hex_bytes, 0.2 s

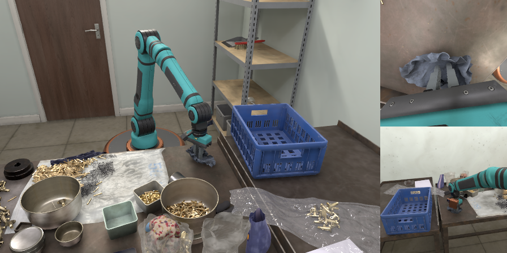R 43 737 1080, -2 100 2, -78 -2 63, 15. Camera 1511, 0 47 88, 100 -1 0

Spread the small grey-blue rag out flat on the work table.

83D93C80181B80B8007ED
